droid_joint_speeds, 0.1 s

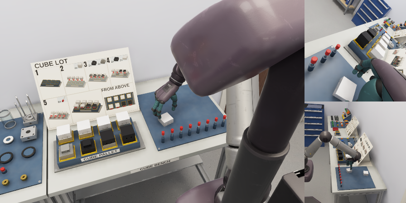R joints 15 41 13 84 28 71 -121, 531 54 867, 0 0 -100, -25 97 0, 64, tips 15 7 124, 24 86 125, 6 86 125, -10 41 66, -21 39 60. Torso joints 586. Base. Camera -199 336 1602, 72 -22 -65, -31 -95 -2

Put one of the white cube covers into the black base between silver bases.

[0.00, 0.20, 0.00, 0.02, -0.01, -0.19, -0.10, 0.33, 0.000, 0.000, 0.000, 0.000, 0.000, 0.000, 0.000, 0.000, 0.000, 0.000, 0.000, 0.000, 0.000, 0.000, 0.000, -0.001, 0.000, 0.000, 0.00]
